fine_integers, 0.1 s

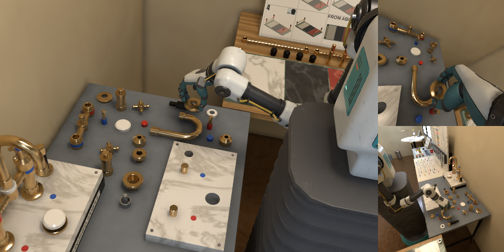R 402 -303 127, 0 0 -100, 85 -53 0, 48, tips 15 14 124, 24 77 125, 6 78 125, -11 43 56, -22 42 51. Base. Camera 304 664 938, 8 -72 -69, -98 -18 8
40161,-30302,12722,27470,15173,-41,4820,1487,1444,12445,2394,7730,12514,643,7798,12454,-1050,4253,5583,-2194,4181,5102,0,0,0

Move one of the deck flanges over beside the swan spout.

40159,-30312,12735,27462,15166,-13,3553,1543,2276,12350,2287,7424,12441,645,7321,12339,-1072,4281,5547,-2152,4177,5102,0,0,0
